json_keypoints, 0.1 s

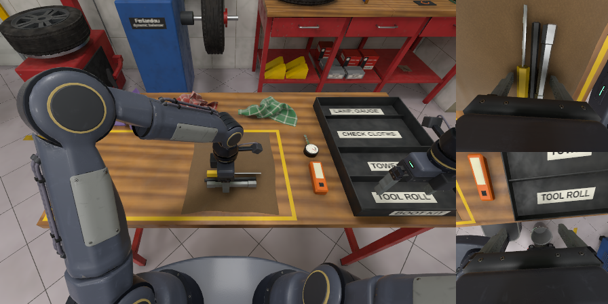R 294 -432 150, 0 0 -100, 0 -100 0, 110. L 407 6 18, 0 0 -100, -100 0 0, 77. Base. Head 0 52. Camera 47 -1 617, 61 0 -79, 0 -100 0
{"right": {"points": [294.4, -432.3, 270.1, 294.1, -367.1, 150.3, 294.1, -497.1, 150.0]}, "left": {"points": [406.5, 5.9, 137.6, 358.2, 6.1, 17.6, 454.9, 6.3, 17.7]}, "base": [0.0, 0.0, 0.000], "head": [0.001, 0.909]}

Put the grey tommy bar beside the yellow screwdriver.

{"right": {"points": [294.2, -432.3, 270.2, 294.2, -367.1, 150.3, 294.2, -497.1, 150.1]}, "left": {"points": [408.3, 5.2, 138.0, 361.6, 5.4, 17.9, 455.3, 5.7, 18.1]}, "base": [0.0, 0.0, -0.001]}
